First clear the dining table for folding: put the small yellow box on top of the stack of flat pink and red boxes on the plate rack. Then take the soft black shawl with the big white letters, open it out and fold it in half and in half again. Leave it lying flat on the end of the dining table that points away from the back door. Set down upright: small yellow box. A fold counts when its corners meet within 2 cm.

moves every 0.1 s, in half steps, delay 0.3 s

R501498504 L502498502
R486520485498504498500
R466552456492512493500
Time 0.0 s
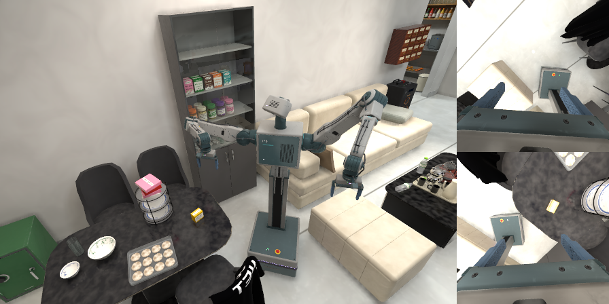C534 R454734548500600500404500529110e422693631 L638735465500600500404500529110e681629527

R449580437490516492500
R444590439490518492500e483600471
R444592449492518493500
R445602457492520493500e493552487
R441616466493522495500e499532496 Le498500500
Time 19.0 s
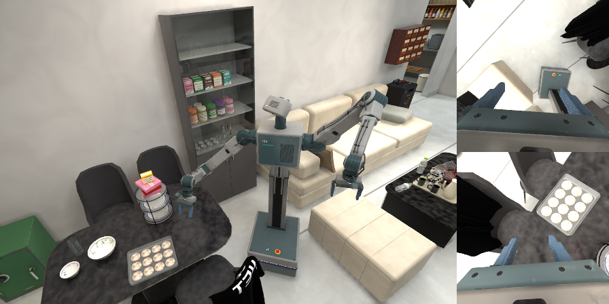C534 R415783492483589458409502541062e439777592 L638735465500600500404500529110e681629527

R588570427494472501500
R587572430494474501500
R587574430494474499500
R587576432494472499496
R587576430494472499500
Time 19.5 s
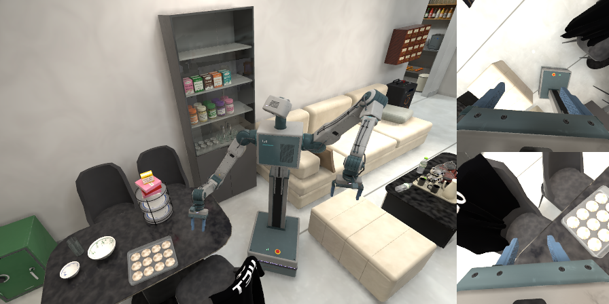C534 R437799473491586449402500518057e460793580 L638735465500600500404500529110e681629527

R585576432494472501500
R585574432494474501500
R585574432494474501497
R585574432494474499500
R580570435494474499500
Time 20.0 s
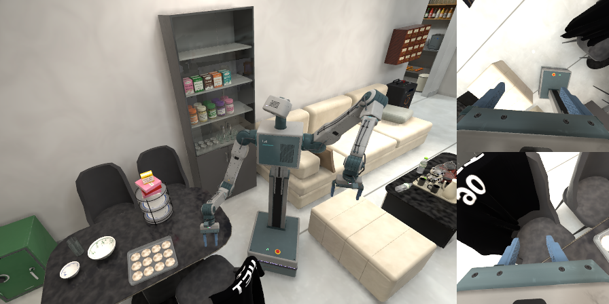C534 R456816457502583445400501498053e480801569 L638735465500600500404500529110e681629527

R556548457496482499500
R528522479
R505504497498498500500
hold
hold
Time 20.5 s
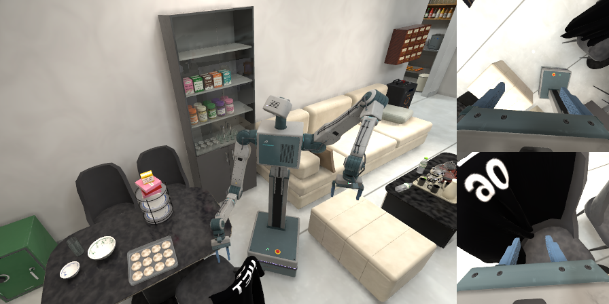C534 R473832443513581443402500478050e495802559 L638735464500600500404500529110e681629527

hold
R500504502e499506496 L500504502e497506497
R500516502e499518496 L500518502e497520497
R500532502e499534496 L500534502e497536497
R500548502e500546498 L498548502e497548495
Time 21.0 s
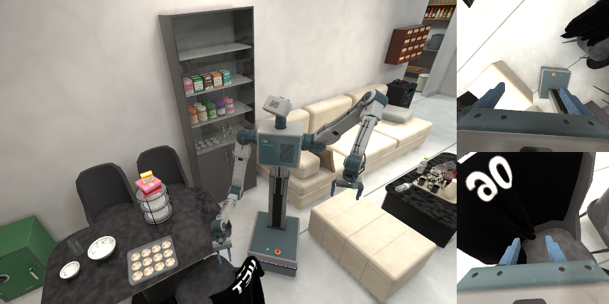C534 R474833442513581443403500478050e495802559 L638735465500600500404500529110e681629527

R498560502e500552498 L498560502e496554491
R498562502e500552498 L498560502e496556491
R498556502e500552498 L499556504e496554493
R500548502e499550496 L501548504e497552497
R500546502e499550496 L501546504e497550497
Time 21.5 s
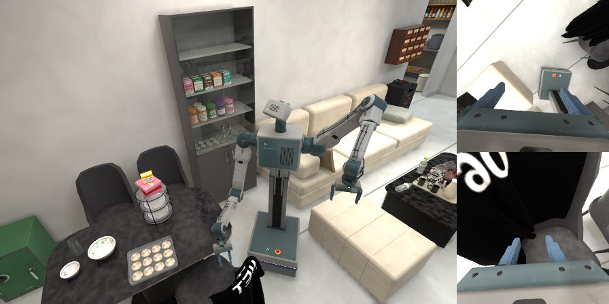C534 R474841442513581443403500478050e495810559 L638743464500600500404500529110e681637527

R500546502e499548496 L501546504e495550497
R500550502e499548496 L498550502e495550495
R498548502e499548496 L498548502e495550497
R498548502e499550496 L498546502e495550497
R498546502e499550496 L500546502e496550499
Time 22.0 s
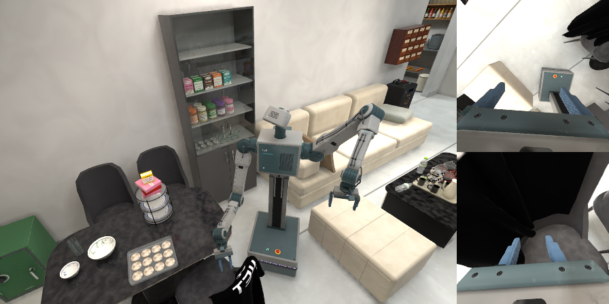C534 R474852442513581443403500478050e495821559 L638754465500600500404500529110e681649526

R500546502e499550496 L501546504e496550499
R500538502e499550496 L501540504e496548501
R500526500e499538494 L498526502e495536503
hold
hold
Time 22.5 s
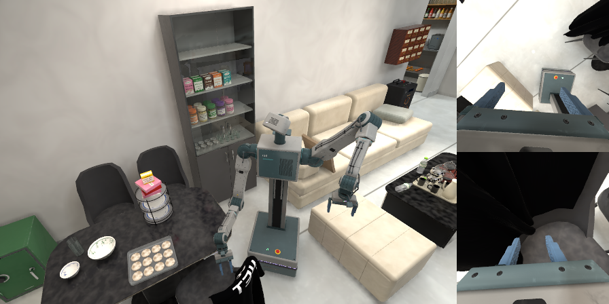C534 R474865442513581443403500478050e495832559 L638766465500600500404500529110e681660526

hold
hold
hold
R498514498500486508504
R496530493499474515508
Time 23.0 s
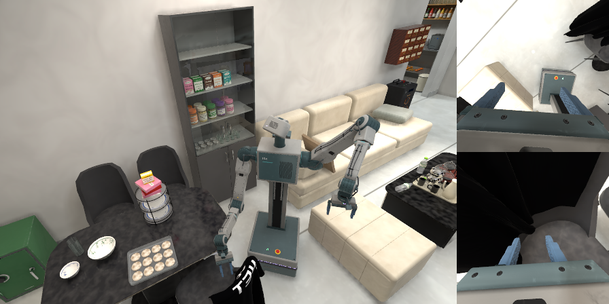C534 R474868442513581443403500478050e495837559 L638769464500600500404500529110e681664527

R494542489498464521500
R493544487498462521511
R493544487499460523500
R495542487497460523503 L501498504
R497540486497460523500
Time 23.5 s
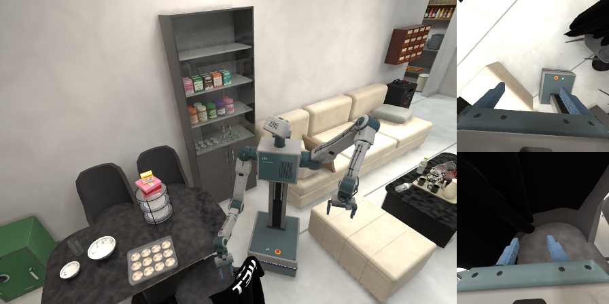C534 R474872441514582444406493466058e495836557 L638770464500600500404500529110e681664527

R499542486498464521500
R506538482500472516500
R514536481500484510500
R524532478499492504500
R530528477
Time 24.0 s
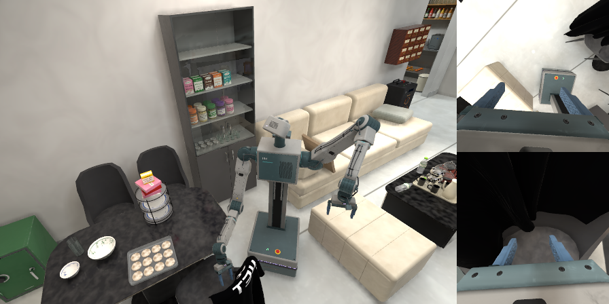C534 R473881438517583447421479442064e494833552 L638770465500600500404500529110e681664527

R536528476
R534524476
R523516483
hold
hold
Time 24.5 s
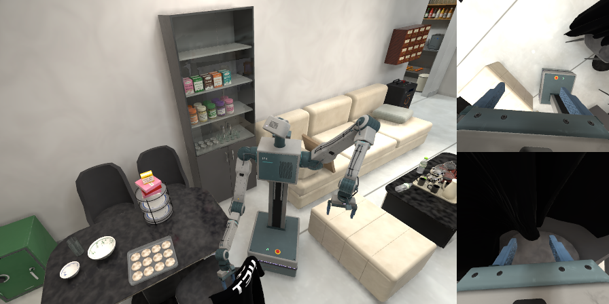C534 R478890432517584449429474434064e497831546 L638770465500600500404500529110e681664527

hold
hold
hold
R498498502
R497498503
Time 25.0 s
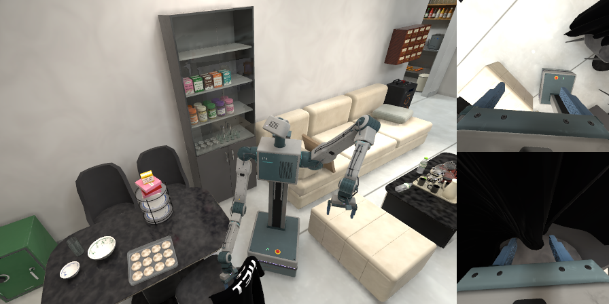C534 R481892430517584448429474434064e499829544 L638770465500600500404500529110e681664527

hold
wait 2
R498498500500500500460
R498498500500500500460
R498496500500500500460
R500496502
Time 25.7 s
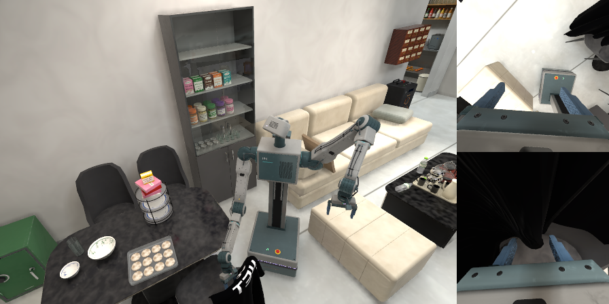C534 R481892430517584448429474434064e498829544 L638770465500600500404500529110e681664527

R500496502500500500490
R500498502500500500490
R500498502500500500490
R498496502500500500490
R498496502500500500490
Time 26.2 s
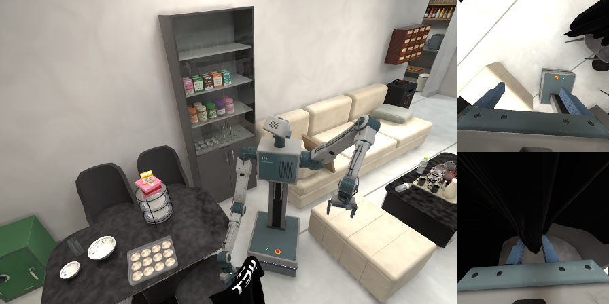C534 R481893430517584449429474434033e498829543 L638770465500600500404500529110e681664527

hold
R500498502498500500490
R500498502498500500490
R500498502500500500490
hold
R500498502500500500492
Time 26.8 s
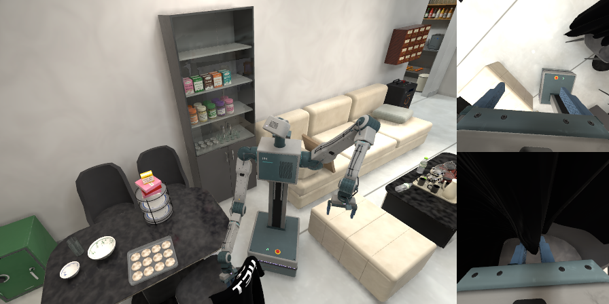C534 R480892430517584448429474434023e498829543 L638770465500600500404500529110e681664527

R500498502500500500494
R500496502500500500494
R498496502500500500494
hold
hold
hold
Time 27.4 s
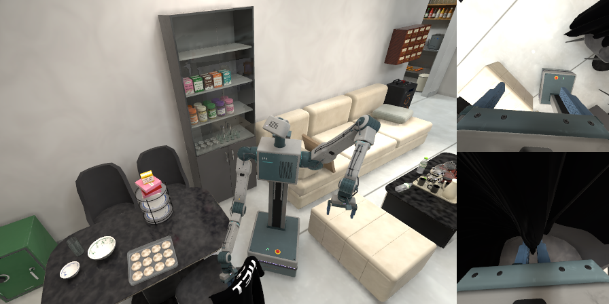C534 R481893430517584449429474434013e498829543 L638770465500600500404500529110e681664527

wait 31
R493462514 L504502501502504508500
R483428526 L508506498503510516497
R478400538 L514510497505514521500
R480394539 L516510499507514523495
R480392539 L516512497507514523500
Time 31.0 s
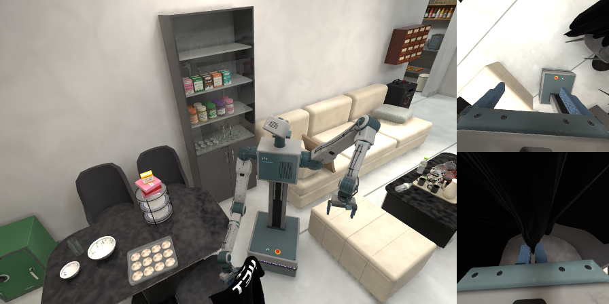C534 R480891431517584449429474434006e498830544 L638770464499600500405499530110e682665527

R481390535 L513512493505514521500
R490384527494496499500 L511516494505514521500
R498378519486492501500 L511516495503512522497
R508368510478490503500 L512518497503512524500
R517362504475488506500 L514518497503512524500
